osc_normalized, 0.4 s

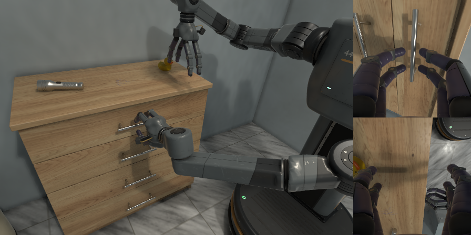R 392 -536 238, 0 0 -100, 0 100 0, 151, tips 22 -87 176, 22 87 176, -22 87 176, -22 -87 176. L 634 -438 48, 6 -94 -34, 2 -34 94, 28, tips 22 23 176, 22 -24 176, -22 -24 176, -22 24 176. Camera 896 206 539, -46 -70 -54, -86 51 6

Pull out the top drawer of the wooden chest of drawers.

[0.000, 0.000, 0.000, 0.000, 0.000, 0.000, -1.00, 0.000, 0.000, 0.000, 0.000, 0.000, 0.000, 0.000, 0.000, 0.000, 0.000, 0.000, 0.000, 0.003, -0.090, -0.036, 0.000, 0.000, 0.000, 0.82, 0.000, -0.044, 0.000, 0.000, 0.045, 0.000, 0.000, 0.045, 0.000, 0.000, -0.045, 0.000]
